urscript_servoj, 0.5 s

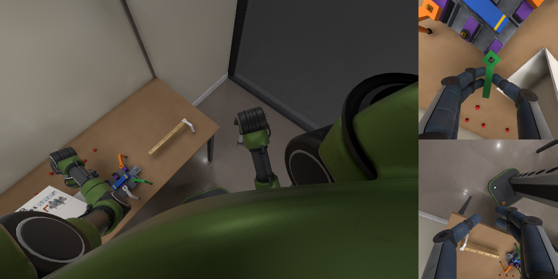R joints 0 -23 144 -16 -91 -158, 316 -246 319, -13 2 -99, -88 45 12, 25, tips 0 -22 146, 12 21 147, -12 21 147. L joints 35 13 71 -33 -100 -64, 407 513 109, 5 -2 -100, -88 47 -5, 8, tips 0 13 145, 12 -11 146, -12 -12 146. Torso joints 845. Base. Camera 87 -17 1006, 36 -12 -93, -32 -95 0
servoj([-0.0053, -0.4073, 2.5118, -0.2797, -1.5921, -2.7611]) # right
rq_move(204) # right
set_thumb([0.000, -0.022, 0.146]) # right
set_index([0.012, 0.021, 0.147]) # right
set_middle([-0.012, 0.021, 0.147]) # right
servoj([0.6089, 0.2330, 1.2306, -0.5791, -1.7514, -1.1229]) # left
rq_move(240) # left
set_thumb([0.000, 0.013, 0.145]) # left
set_index([0.012, -0.011, 0.146]) # left
set_middle([-0.012, -0.012, 0.146]) # left
set_torso([0.845])
set_base([0.000, 0.000, 0.0000])

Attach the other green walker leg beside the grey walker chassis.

set_thumb([0.000, -0.022, 0.145]) # right
set_index([0.012, 0.020, 0.147]) # right
servoj([0.6069, 0.2334, 1.2219, -0.5783, -1.7435, -1.1147]) # left
rq_move(255) # left
set_thumb([0.000, 0.005, 0.142]) # left
set_index([0.012, -0.004, 0.143]) # left
set_middle([-0.012, -0.007, 0.144]) # left
set_base([0.000, 0.000, -0.0002])
